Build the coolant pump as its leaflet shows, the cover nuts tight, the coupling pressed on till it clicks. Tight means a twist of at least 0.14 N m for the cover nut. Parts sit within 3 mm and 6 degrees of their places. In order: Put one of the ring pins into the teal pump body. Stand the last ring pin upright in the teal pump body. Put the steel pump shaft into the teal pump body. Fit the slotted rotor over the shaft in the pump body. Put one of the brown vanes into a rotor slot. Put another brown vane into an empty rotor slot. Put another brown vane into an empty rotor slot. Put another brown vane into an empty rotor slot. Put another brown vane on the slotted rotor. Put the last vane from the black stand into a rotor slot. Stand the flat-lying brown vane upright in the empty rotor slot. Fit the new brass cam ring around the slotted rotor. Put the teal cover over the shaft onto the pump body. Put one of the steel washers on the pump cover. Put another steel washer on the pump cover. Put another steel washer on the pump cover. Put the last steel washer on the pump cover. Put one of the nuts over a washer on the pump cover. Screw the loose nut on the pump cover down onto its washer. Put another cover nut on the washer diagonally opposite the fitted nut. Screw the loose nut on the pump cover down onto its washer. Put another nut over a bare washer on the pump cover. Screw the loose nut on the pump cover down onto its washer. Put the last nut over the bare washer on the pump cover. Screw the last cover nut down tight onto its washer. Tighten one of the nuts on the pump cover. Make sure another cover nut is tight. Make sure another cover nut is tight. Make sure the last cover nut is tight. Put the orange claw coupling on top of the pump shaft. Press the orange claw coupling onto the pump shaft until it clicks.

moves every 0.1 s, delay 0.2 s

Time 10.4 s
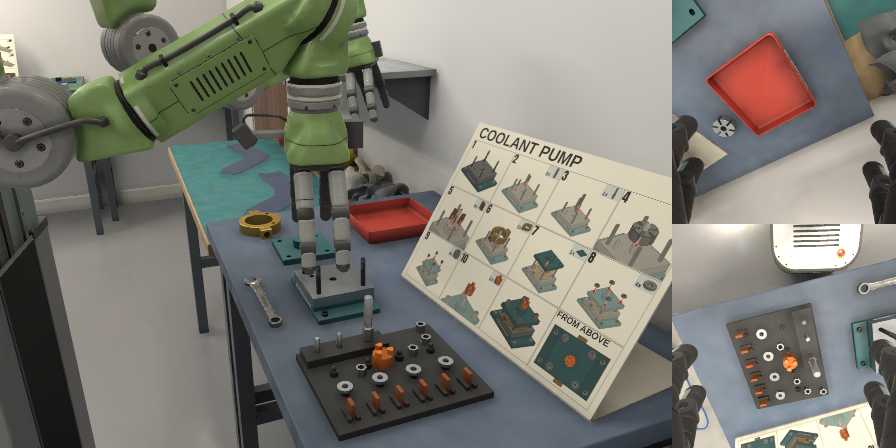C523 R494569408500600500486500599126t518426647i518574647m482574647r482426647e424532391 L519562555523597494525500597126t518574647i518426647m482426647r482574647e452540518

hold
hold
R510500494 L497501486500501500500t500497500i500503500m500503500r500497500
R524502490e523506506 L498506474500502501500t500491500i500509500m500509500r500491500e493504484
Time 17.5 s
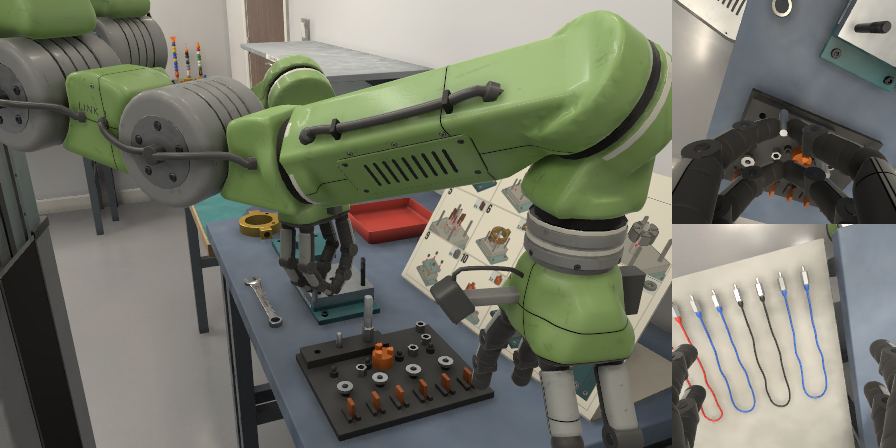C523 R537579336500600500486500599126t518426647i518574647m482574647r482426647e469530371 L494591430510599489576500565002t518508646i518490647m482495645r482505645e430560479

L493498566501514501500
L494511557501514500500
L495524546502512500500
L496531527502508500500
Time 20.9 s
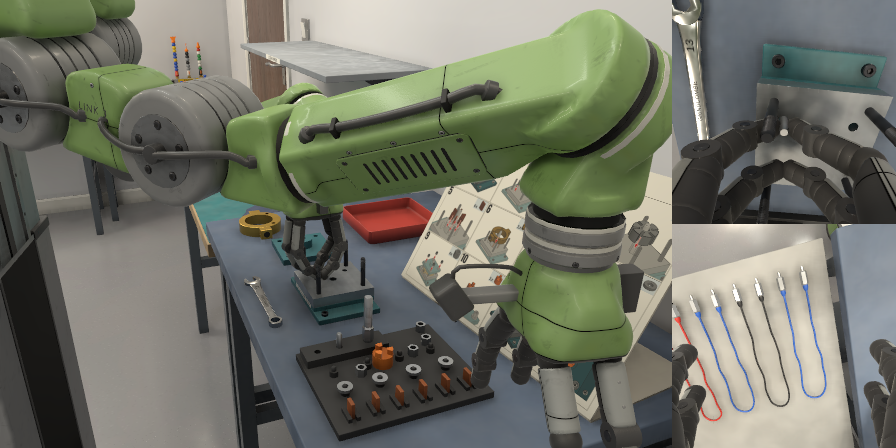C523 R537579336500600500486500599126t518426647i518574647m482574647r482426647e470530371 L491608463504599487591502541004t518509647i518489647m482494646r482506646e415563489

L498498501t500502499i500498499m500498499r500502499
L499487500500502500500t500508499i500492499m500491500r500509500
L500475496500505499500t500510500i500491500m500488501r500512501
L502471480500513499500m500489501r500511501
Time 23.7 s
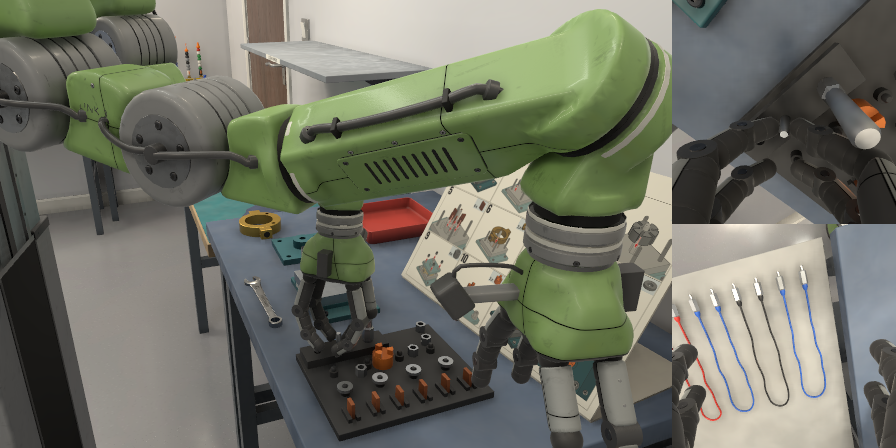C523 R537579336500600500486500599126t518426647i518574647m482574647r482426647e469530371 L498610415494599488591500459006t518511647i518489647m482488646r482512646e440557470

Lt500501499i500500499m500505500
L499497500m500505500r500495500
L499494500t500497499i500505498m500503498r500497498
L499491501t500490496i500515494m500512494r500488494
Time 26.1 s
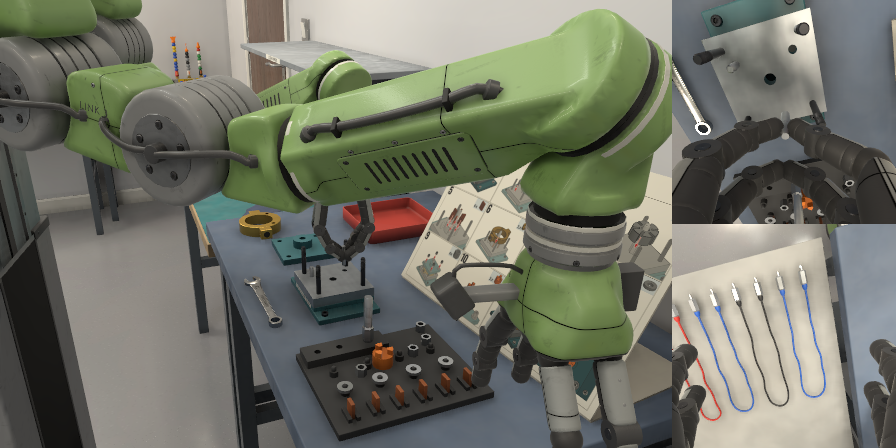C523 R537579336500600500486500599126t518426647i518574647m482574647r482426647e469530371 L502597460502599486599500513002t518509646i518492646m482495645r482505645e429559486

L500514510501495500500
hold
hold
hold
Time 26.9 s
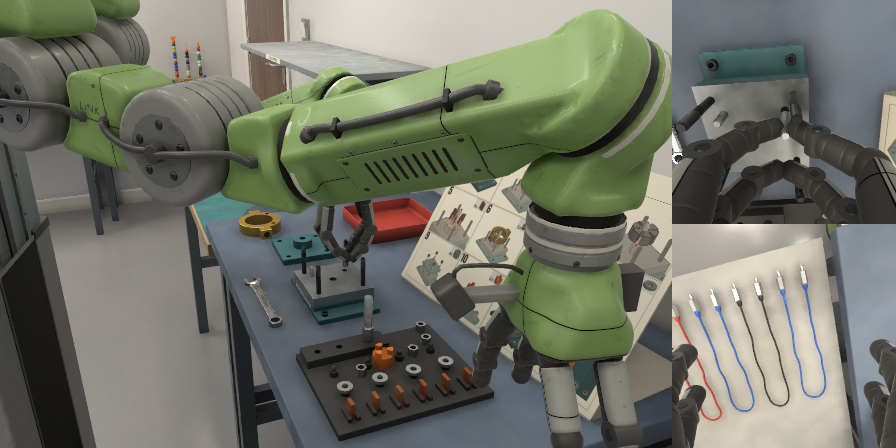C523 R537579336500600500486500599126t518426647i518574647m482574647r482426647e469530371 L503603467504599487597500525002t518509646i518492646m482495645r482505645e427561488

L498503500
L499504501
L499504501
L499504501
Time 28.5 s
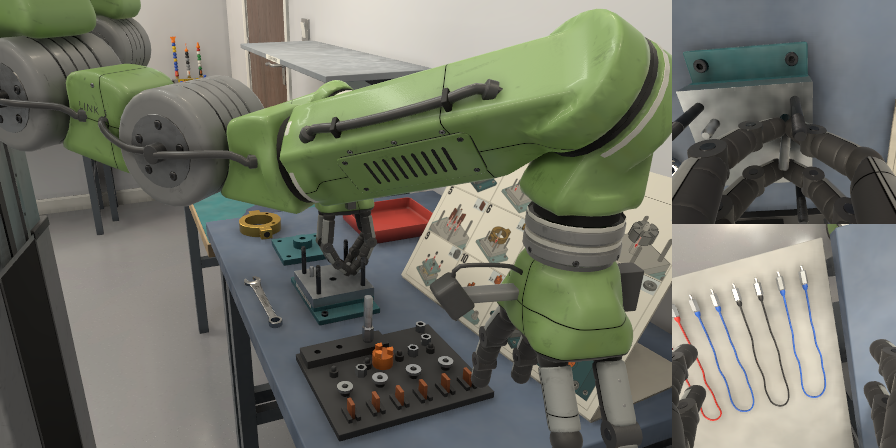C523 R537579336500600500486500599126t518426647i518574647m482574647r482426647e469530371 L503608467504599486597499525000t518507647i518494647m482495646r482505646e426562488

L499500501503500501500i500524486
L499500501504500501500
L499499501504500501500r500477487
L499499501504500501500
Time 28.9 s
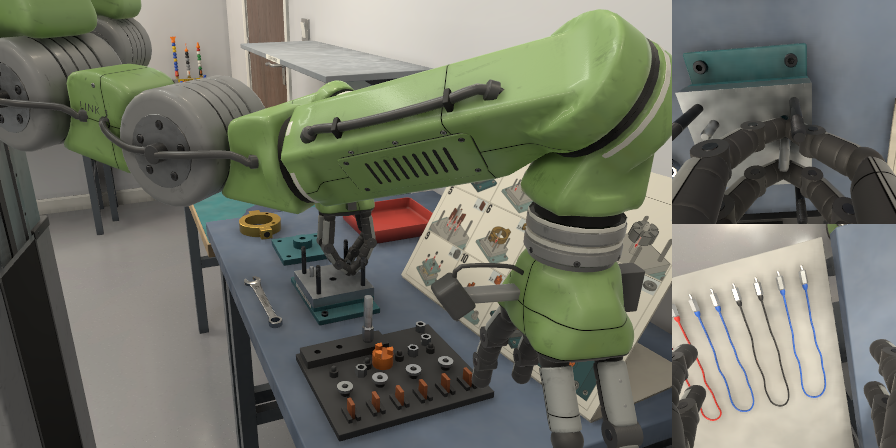C523 R537579336500600500486500599126t518426647i518574647m482574647r482426647e469530371 L504608467503599489597500525000t518506646i518496646m482496646r482504646e427561487

L499500501504500501500
L499500501504500501500
L499500501504500501500
L499500501504500501500
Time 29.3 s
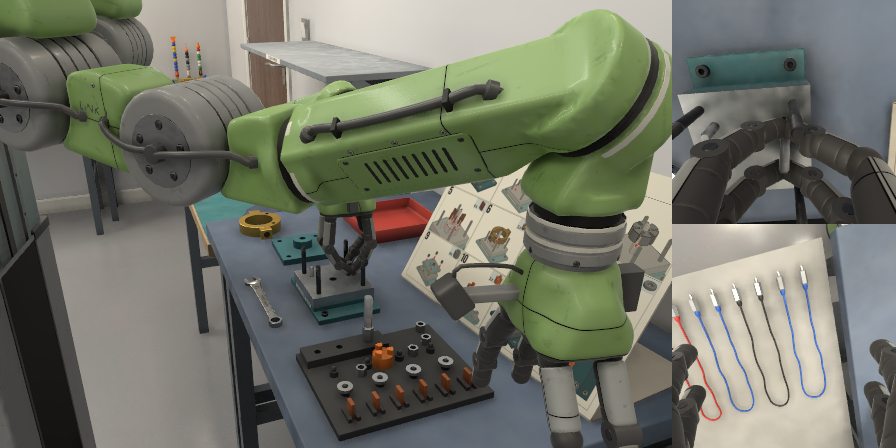C523 R537579336500600500486500599126t518426647i518574647m482574647r482426647e469530371 L503608467502600494597500525000t518506646i518496646m482496646r482504646e428561487

Lr500476486
hold
hold
hold
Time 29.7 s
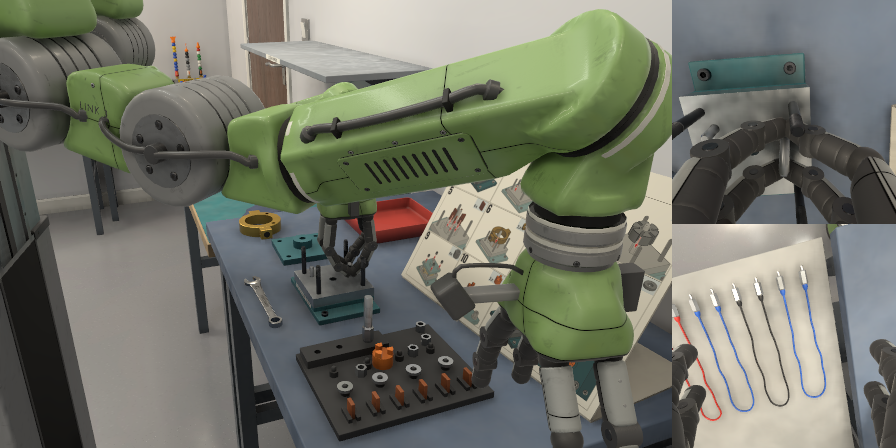C523 R537579336500600500486500599126t518426647i518574647m482574647r482426647e469530371 L504608468501600499597500525000t518506646i518496646m482495646r482505647e429561486

Lt500507499i500496500m500495500r500504500
hold
Lt500507500r500504500
Lt500511501i500496499
Lt500511501i500496499
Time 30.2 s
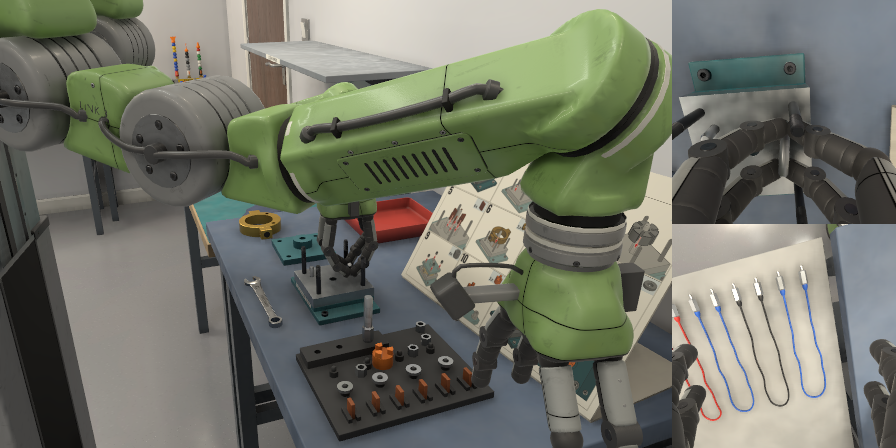C523 R537579336500600500486500599126t518426647i518574647m482574647r482426647e469530371 L504608468501600499597500525002t518511645i518494646m482492646r482508647e429561486

Lt500510501i500496499
Li500494501
Li500494501
Li500493501
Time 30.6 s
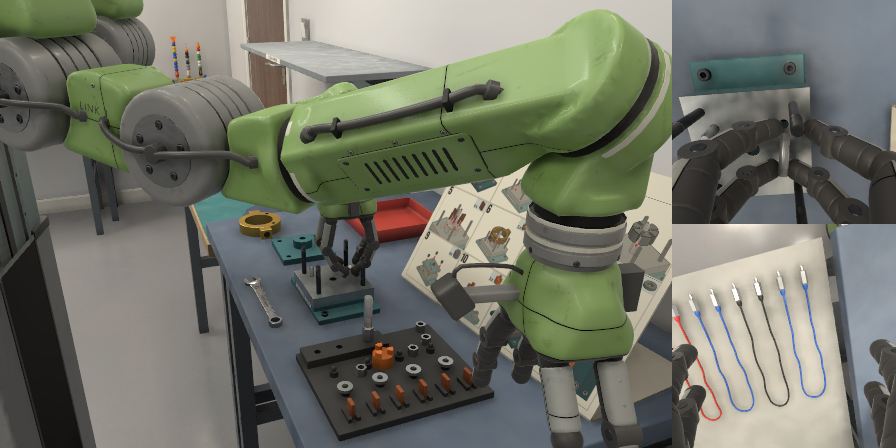C523 R537579336500600500486500599126t518426647i518574647m482574647r482426647e469530371 L504608468501600499597500525018t518523646i518489645m482490646r482509647e429561486

Li500494501
Li500493501
Li500493500
Li500494500m500498500r500502500
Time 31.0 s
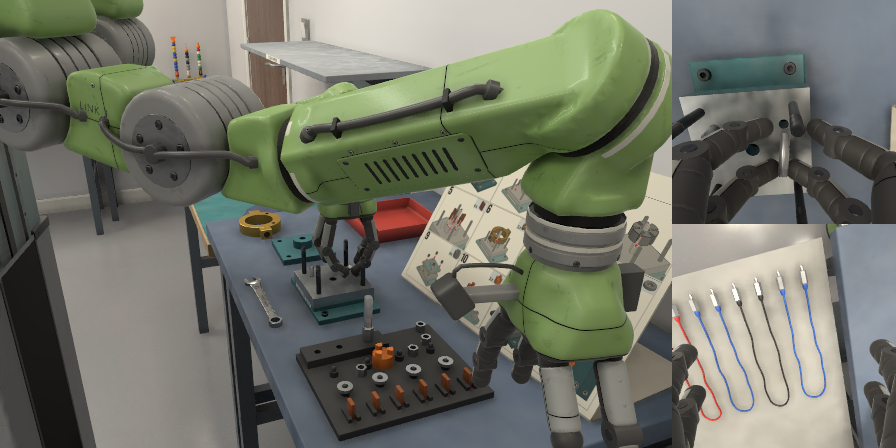C523 R537579336500600500486500599126t518426647i518574647m482574647r482426647e469530371 L504608468501600499597500525026t518524647i518482646m482490646r482509647e429561486

hold
hold
hold
hold
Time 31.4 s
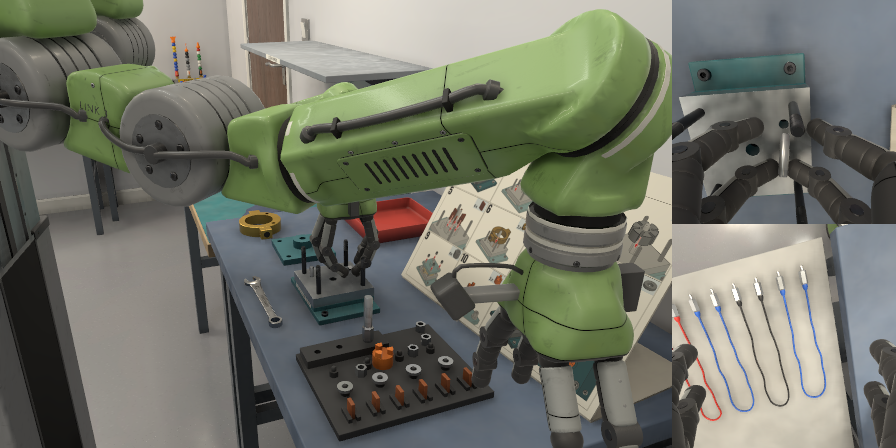C523 R537579336500600500486500599126t518426647i518574647m482574647r482426647e469530371 L504608468501600499597500525033t518524647i518476646m482489646r482511647e429561486

hold
hold
hold
hold
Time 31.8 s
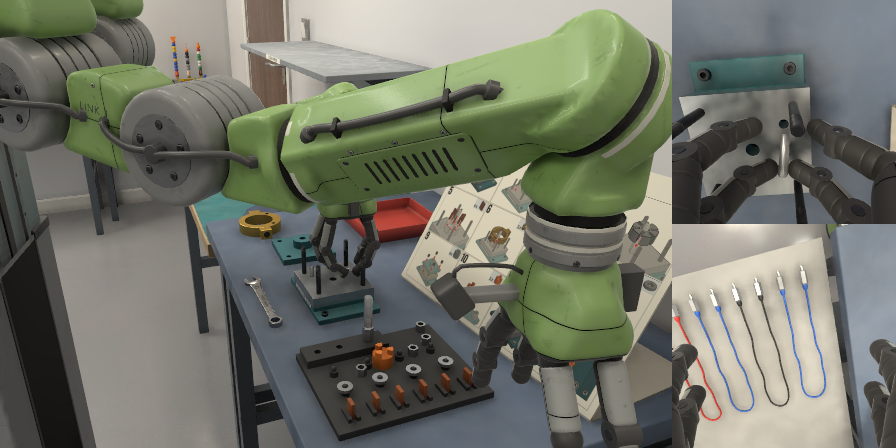C523 R537579336500600500486500599126t518426647i518574647m482574647r482426647e469530371 L504608468501600499597500525033t518525647i518476646m482488646r482511647e429561486

hold
Lm500504500r500497500
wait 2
Lm500505500r500495499
Lm500506499r500493498
Lr500491497
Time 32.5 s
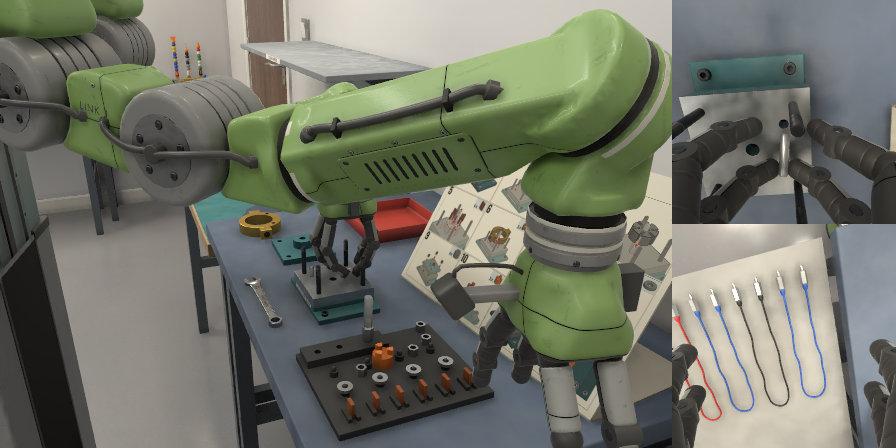C523 R537579336500600500486500599126t518426647i518574647m482574647r482426647e469530371 L504608468501600499597500525033t518525647i518476646m482490647r482511648e429561486

Lm500508497r500491496
hold
hold
L499498501499500499500
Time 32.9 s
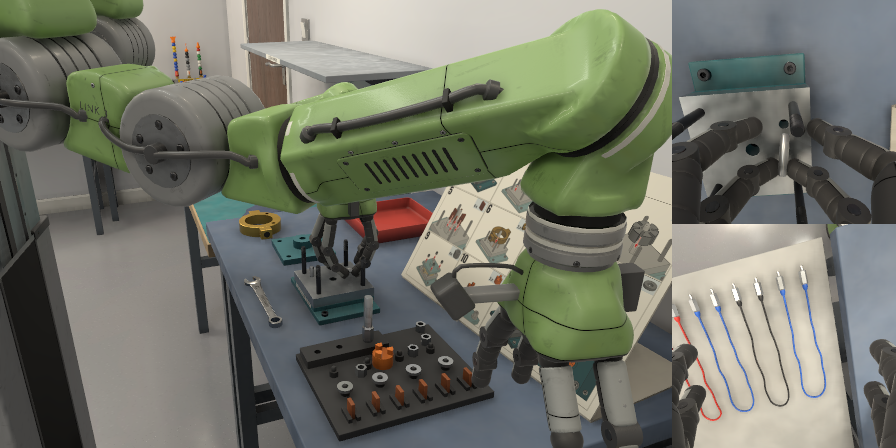C523 R537579336500600500486500599126t518426647i518574647m482574647r482426647e469530371 L504608468501600499597500525033t518525647i518476646m482490648r482509647e429561486

L498497502497499499500
L497497504495498499500
L497499506492498498500
L497500507490497497500
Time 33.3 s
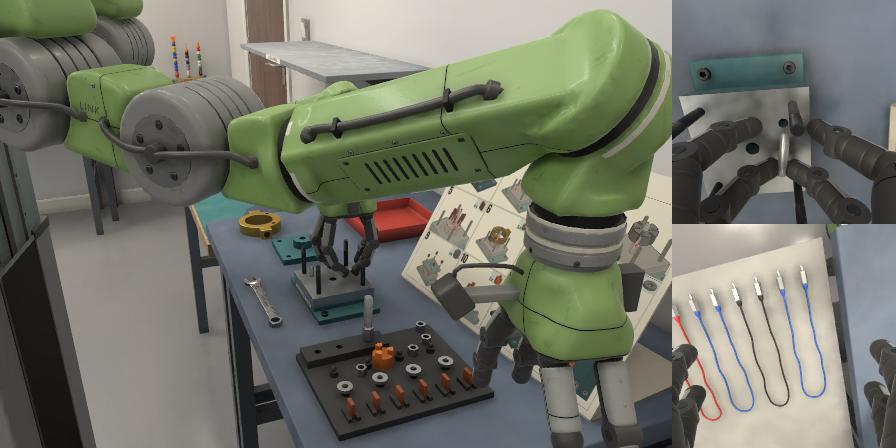C523 R537579336500600500486500599126t518426647i518574647m482574647r482426647e469530371 L503608468501600496597500526033t518525647i518476646m482490648r482508647e428561487

L497501507490497497500
L497501506493498497500
L498501504495499498500
hold
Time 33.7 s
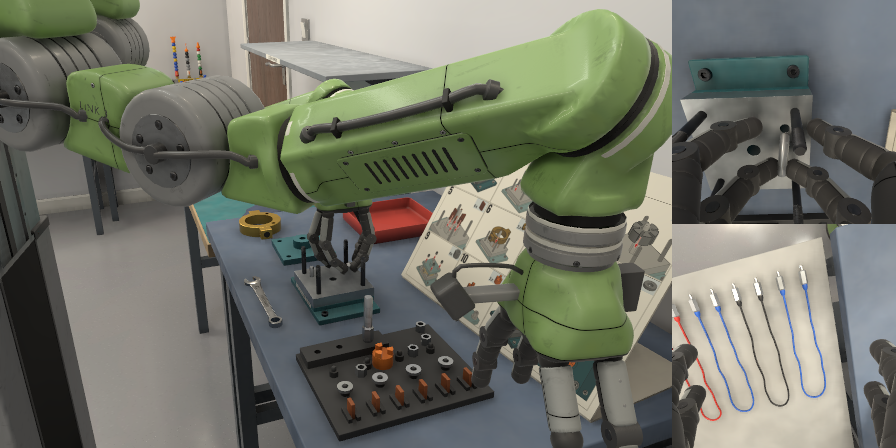C523 R537579336500600500486500599126t518426647i518574647m482574647r482426647e469530371 L503608470505598483596500529033t518525647i518476646m482490648r482508647e424562489

hold
hold
hold
L499500501
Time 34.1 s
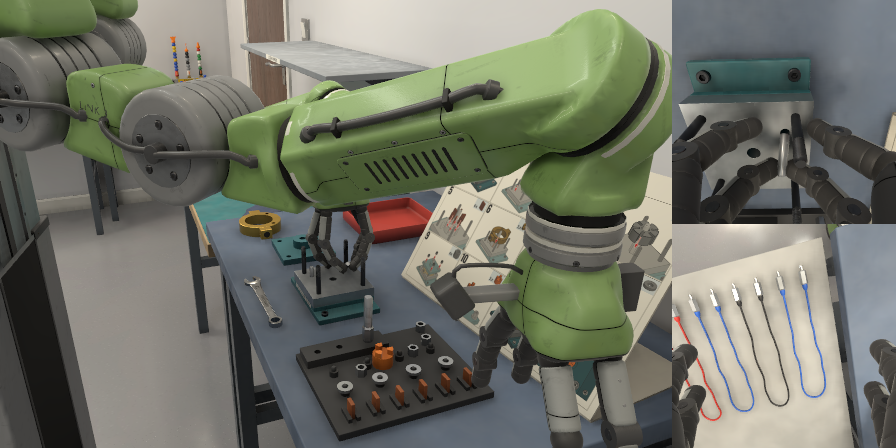C523 R537579336500600500486500599126t518426647i518574647m482574647r482426647e469530371 L503608470507598481595500530033t518525647i518476646m482490648r482508647e423562489

L498501502
L498502502
L498502502
L499501503498500500500i500499501m500503498r500499500
L499500504496500499500
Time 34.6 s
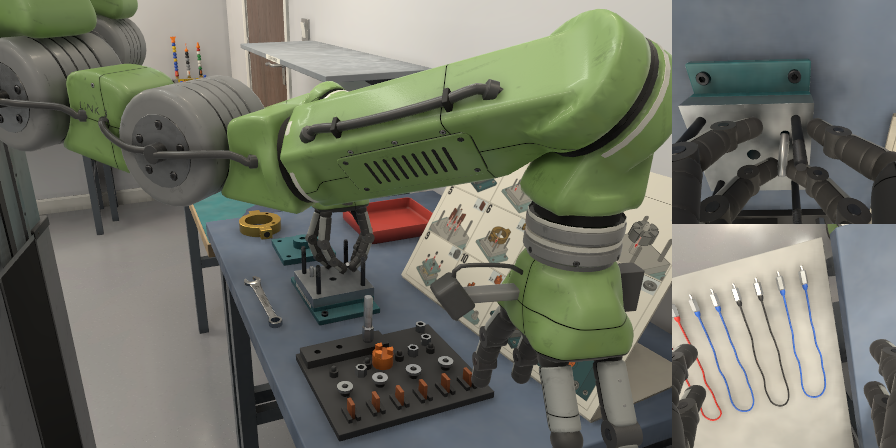C523 R537579336500600500486500599126t518426647i518574647m482574647r482426647e469530371 L502609471507598480595500530033t518525647i518476646m482490648r482508647e423562489

L498500504495500498500r500499499
L498500504496500498500i500500502m500504498r500497498
L498500504497500499500m500505497r500496497
L497499505i500500501m500506497r500494497
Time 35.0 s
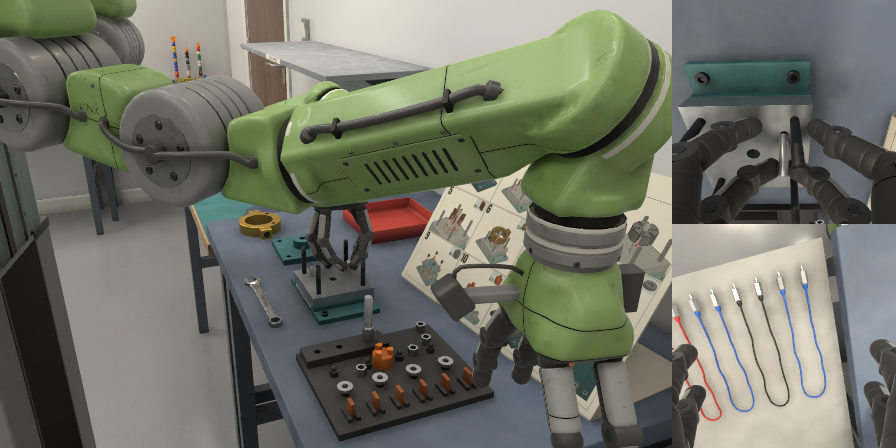C523 R537579336500600500486500599126t518426647i518574647m482574647r482426647e469530371 L502608471508596475595500530033t518525647i518476647m482491647r482510647e421562489

L497499505501500500500
L498499504502500500500i500499499m500499501r500500501
L499499504502500501500i500498498
L498499503502500501500i500500499
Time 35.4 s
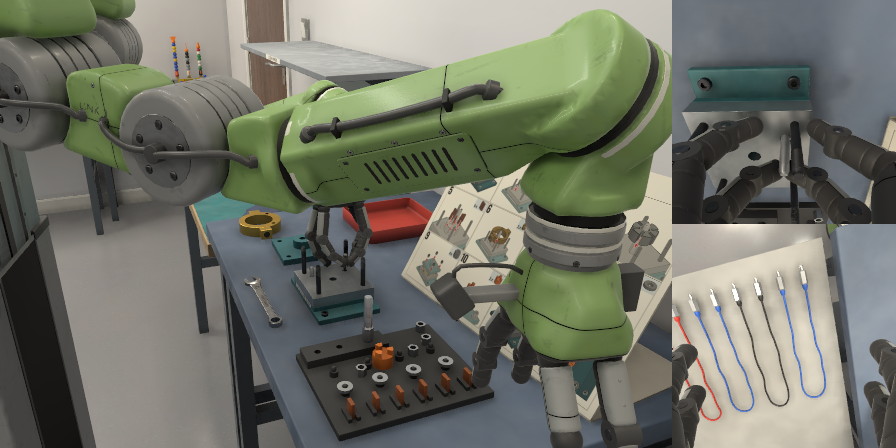C523 R537579336500600500486500599126t518426647i518574647m482574647r482426647e469530371 L502608473508597475595500530033t518525647i518476648m482494645r482507645e421562489

L498499502
hold
hold
hold
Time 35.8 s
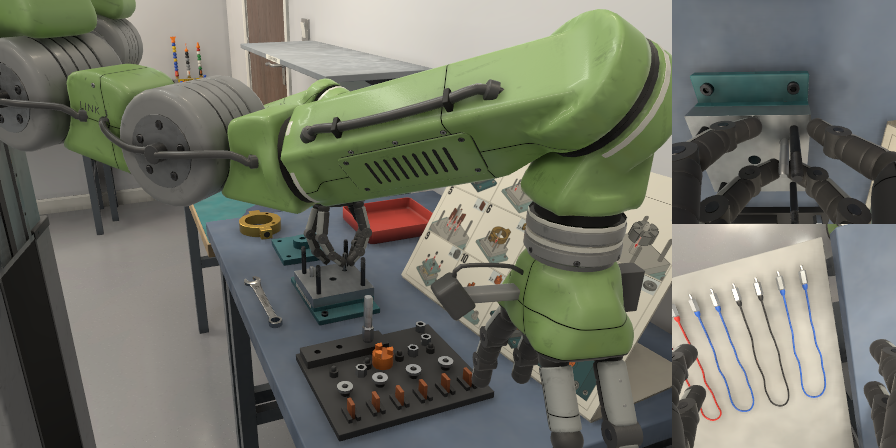C523 R537579336500600500486500599126t518426647i518574647m482574647r482426647e469530371 L502608474507597477595500530033t518525647i518475646m482492646r482508647e421562489

L499499502502500500500
L499499503504500501500
L499499503505500501500
L498499503505500501500
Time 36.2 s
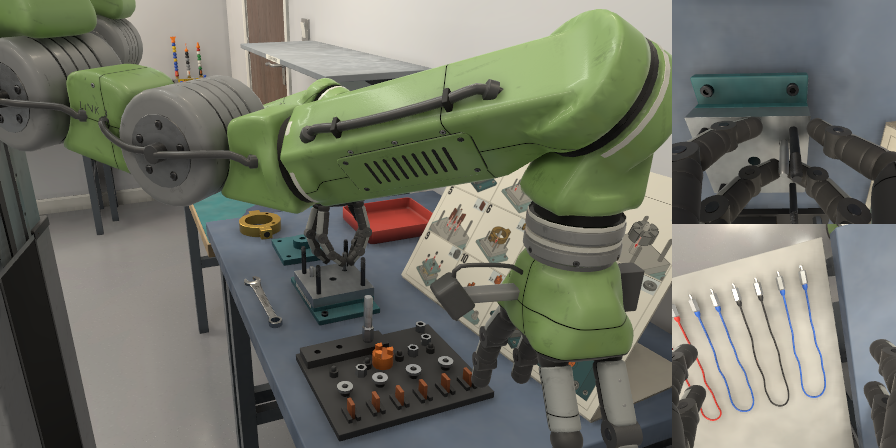C523 R537579336500600500486500599126t518426647i518574647m482574647r482426647e469530371 L502607474507598480595500530033t518525647i518476646m482492646r482508647e422562489

L498500502505500502500
L499501501506500502500
L500502500507500502500
L499502500507500502500
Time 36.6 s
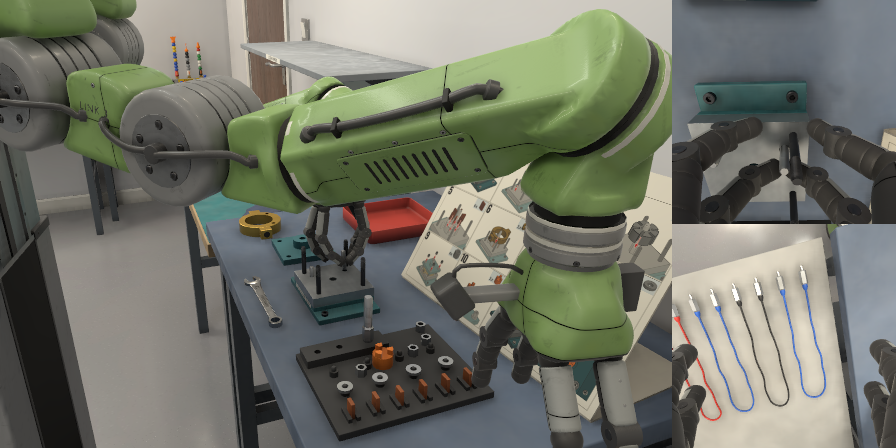C523 R537579336500600500486500599126t518426647i518574647m482574647r482426647e469530371 L501608475504599487595500530033t518525647i518476646m482492646r482508647e423562489

L499502500506500502500
L499502500505500502500
hold
hold
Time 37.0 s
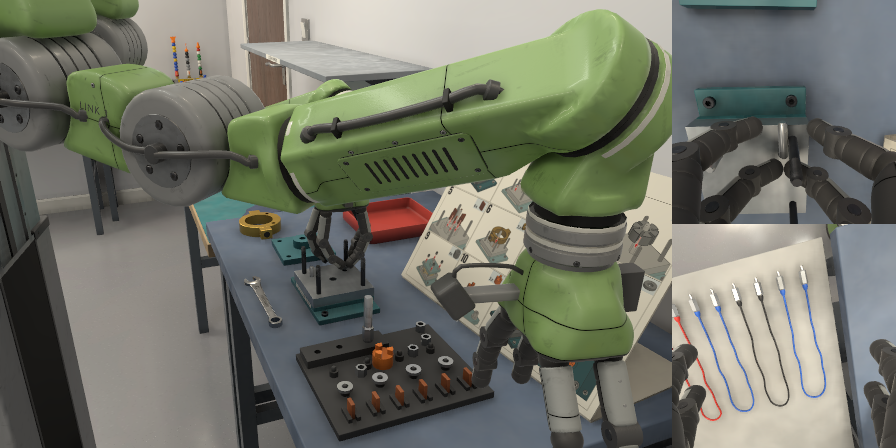C523 R537579336500600500486500599126t518426647i518574647m482574647r482426647e469530371 L501609475501600496595500530033t518525647i518476646m482492646r482508647e425561488

hold
L499488501
L499476501
L499471501500496500500
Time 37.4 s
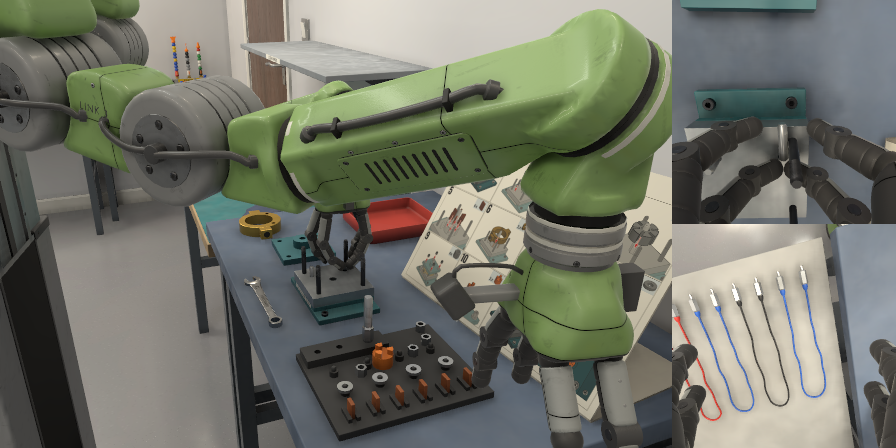C523 R537579336500600500486500599126t518426647i518574647m482574647r482426647e469530371 L501607475501600497595500530033t518525647i518476646m482492646r482508647e426561488

L499474500500491500500
L499482501500481500500
L499491502500472500500
L498497503500464501500
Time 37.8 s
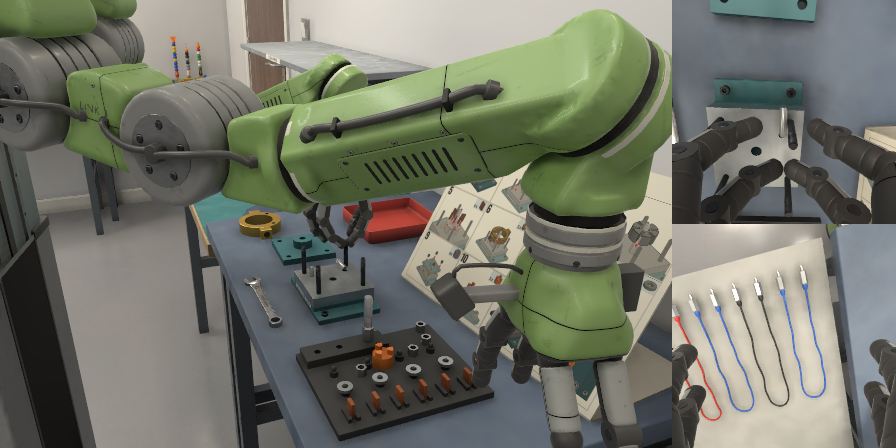C523 R537579336500600500486500599126t518426647i518574647m482574647r482426647e469530371 L501597475502600497590499543033t518525647i518476646m482492646r482508647e427559488

L498497503500459501500
L497497503500457501500
L497498504500457500500
Re501501500 L497499504500457500500e499498500
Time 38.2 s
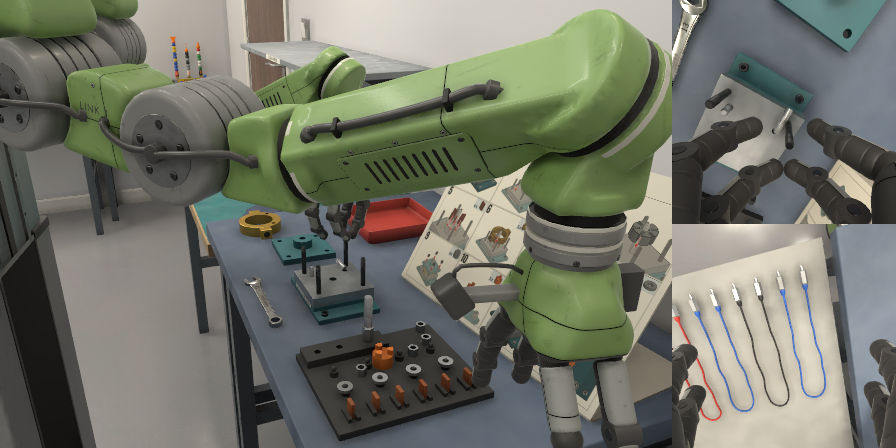C523 R537579336500600500486500599126t518426647i518574647m482574647r482426647e469530371 L501596476502600498553500585033t518525647i518476646m482492646r482508647e428560488

L498499504500457500500
L497499505500457501500
L497500505500456501500
L497499505500456500500
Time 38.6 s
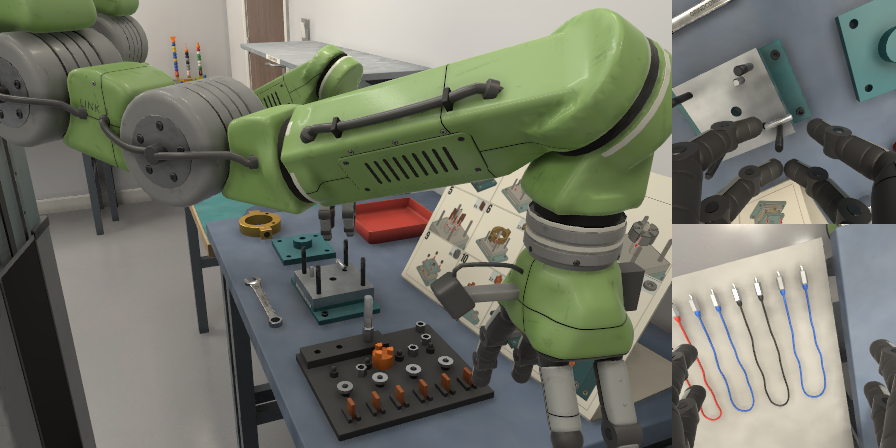C523 R537579336500600500486500599126t518426647i518574647m482574647r482426647e470530371 L500596478502600500494500600033t518525647i518476646m482492646r482508647e427560488

L497499505500456500500
L498499505499457500500
L497500504499457500500
L497500504499457500500
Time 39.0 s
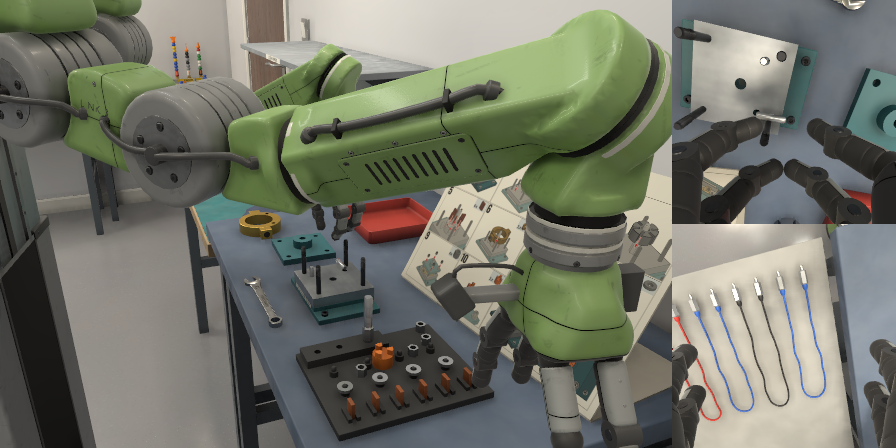C523 R537579336500600500486500599126t518426647i518574647m482574647r482426647e470530371 L500595479501600501436500576033t518525647i518476646m482492646r482508647e427561488

L497500505499456500500
L497500505499457500500
L497500505500458500500
L497499504500461500500
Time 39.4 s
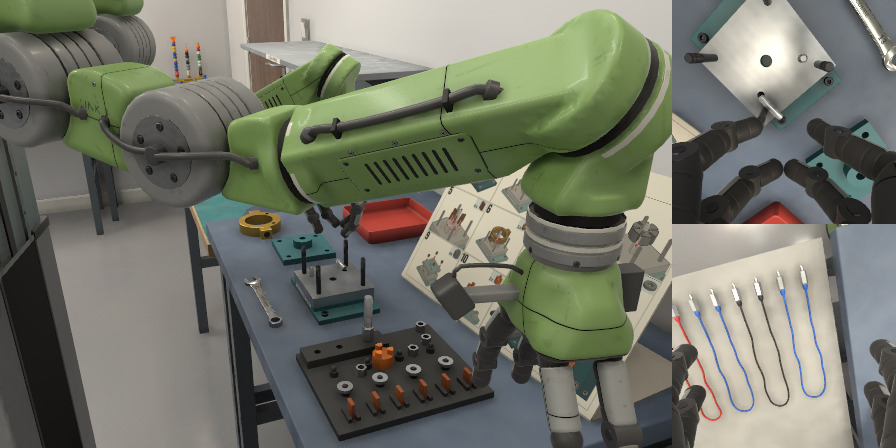C523 R537579336500600500486500599126t518426647i518574647m482574647r482426647e470530371 L499595481501600500403501524033t518525647i518476646m482492646r482508647e427562488

L498499504499465500500
L498499503499471500500
L498500503500477500500
L498500502500487500500
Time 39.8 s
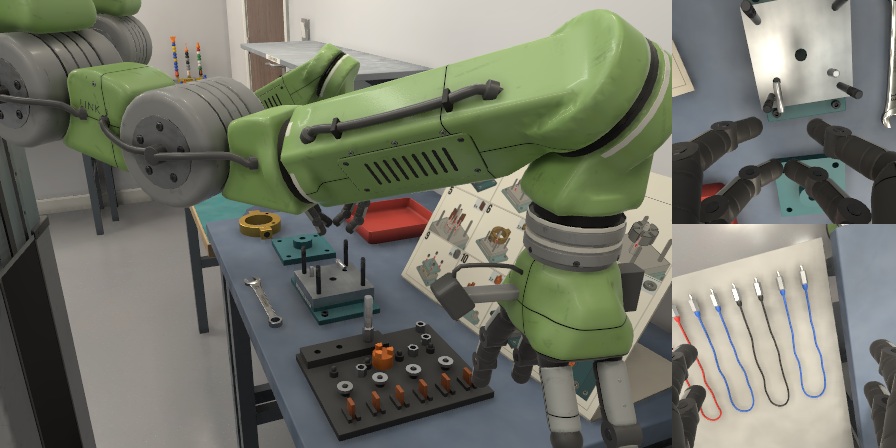C523 R537579336500600500486500599126t518426647i518574647m482574647r482426647e470530371 L498595482500600500404500474033t518525647i518476646m482492646r482508647e427561488

hold
hold
Li500499500
Lt500507502i500493502m500490503r500509503
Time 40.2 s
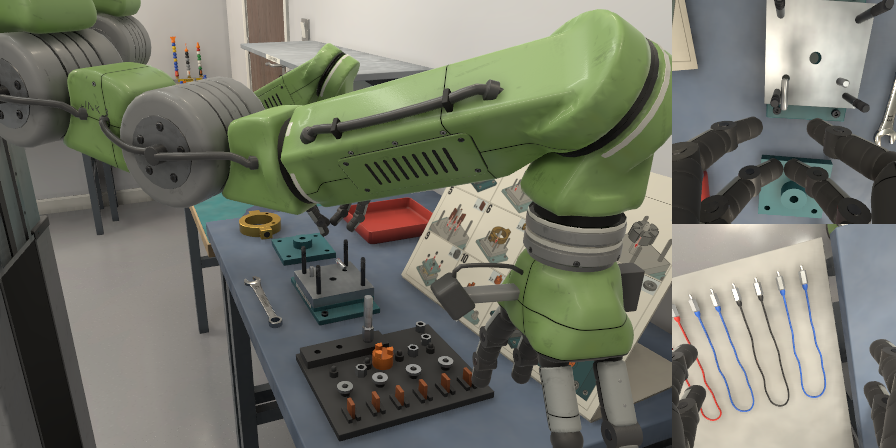C523 R537579336500600500486500599126t518426647i518574647m482574647r482426647e470530371 L498595483500600500407500463033t518525647i518476646m482492646r482508647e426561489

Lt500522504i500480504m500470506r500530506
Lt500536503i500463503m500457505r500552504
Lt500541498i500462499m500447498r500555497
Lt500528496i500472497m500463496r500541494
Li500482496m500473494
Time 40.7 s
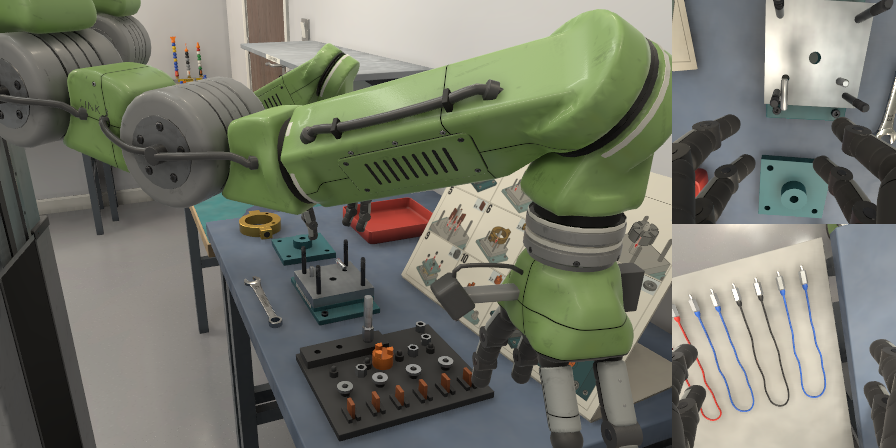C523 R537579336500600500486500599126t518426647i518574647m482574647r482426647e470530371 L498595483500600500407500463099t518559650i518444651m482453652r482553653e426561489

Lt500505498
Lt500501500
Lt500501500m500498499
Lt500501500
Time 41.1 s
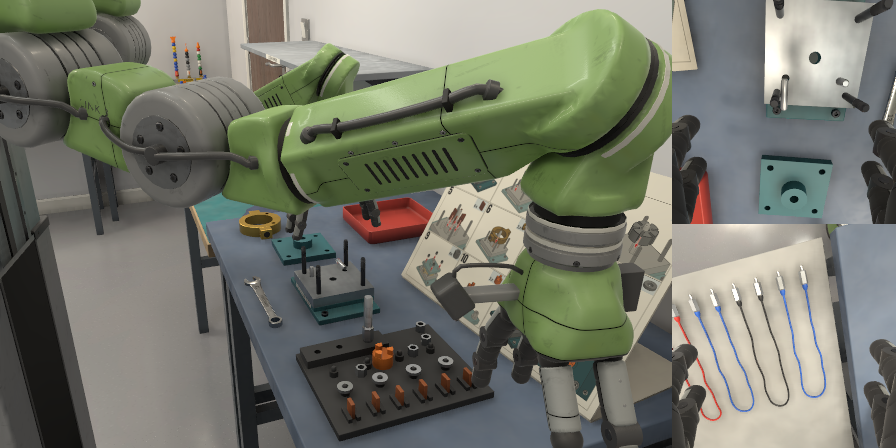C523 R537579336500600500486500599126t518426647i518574647m482574647r482426647e470530371 L498595483500600500407500463126t518573647i518426647m482427647r482574647e426561489

Lt500497500i500502500m500502500r500498500
L499500501500502500500t500490500i500507500m500507500r500493500
L499501502500504500500t500488500i500512500m500512500r500488500
Lt500490500i500511500m500511500
